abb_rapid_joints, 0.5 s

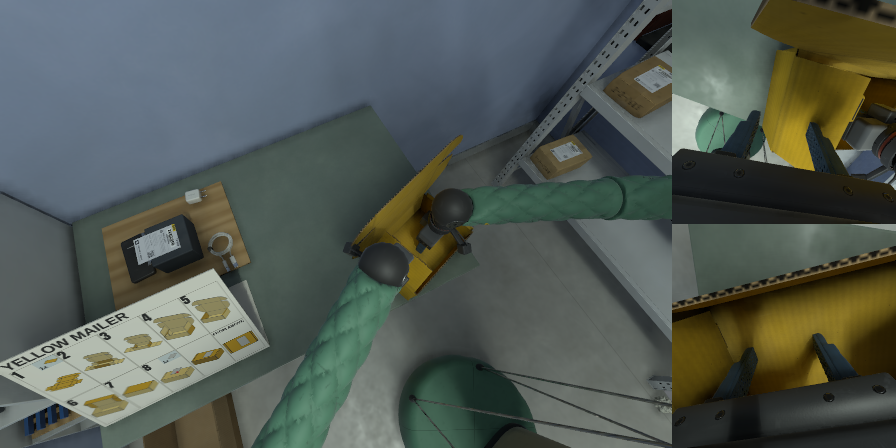R joints 23 39 -53 106 -140 88 -133, 598 -186 815, 0 0 -100, -7 100 0, 70. L joints 44 34 -75 112 55 -75 75, 594 -9 927, 2 -30 -96, 6 -95 30, 58. Torso joints 914. Base. Camera 528 198 1655, 31 -24 -92, -66 -75 -3
T_ROB_R: MoveAbsJ [22.5,38.7,-53.3,106.4,-139.6,88.5,-132.8], vmax, fine, tool0;
T_ROB_R: g_MoveTo 69.5;
T_ROB_L: MoveAbsJ [44.0,34.5,-74.6,112.2,55.3,-75.1,75.0], vmax, fine, tool0;
T_ROB_L: g_MoveTo 57.9;
Set_torso [914.5];
Set_base [0.0,0.0,0.0];

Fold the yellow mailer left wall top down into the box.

T_ROB_R: MoveAbsJ [22.2,38.7,-53.6,105.6,-139.8,87.7,-133.2], vmax, fine, tool0;
T_ROB_R: g_MoveTo 69.6;
T_ROB_L: MoveAbsJ [44.4,30.0,-77.2,108.4,51.7,-78.9,77.2], vmax, fine, tool0;
T_ROB_L: g_MoveTo 61.6;
Set_torso [913.5];
